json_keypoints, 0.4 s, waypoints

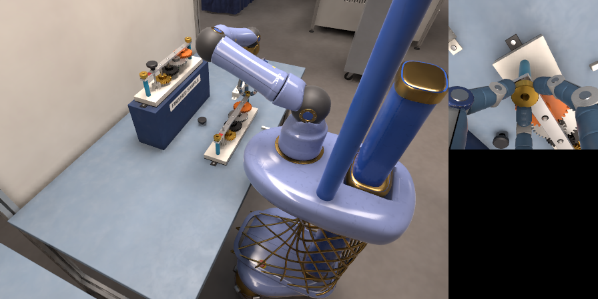R 377 -307 121, 0 0 -100, -54 84 0, 24, tips 0 -18 146, 19 10 147, -17 11 146. Base. Camera -8 683 822, 32 -62 -71, -89 -45 0
{"arm": {"points": [376.5, -306.5, 241.4, 388.7, -325.4, 121.5, 365.1, -288.4, 121.4], "thumb": [0.0, -18.3, 145.9], "index": [18.6, 9.9, 146.8], "middle": [-17.2, 11.0, 146.5]}, "base": [0.0, 0.0, 0.000]}

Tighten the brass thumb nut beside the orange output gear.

{"arm": {"points": [376.5, -306.4, 242.1, 382.2, -320.3, 122.2, 371.5, -293.5, 122.1], "thumb": [0.0, -9.4, 141.9], "index": [2.6, 4.0, 139.8], "middle": [-3.8, 3.8, 140.0]}}
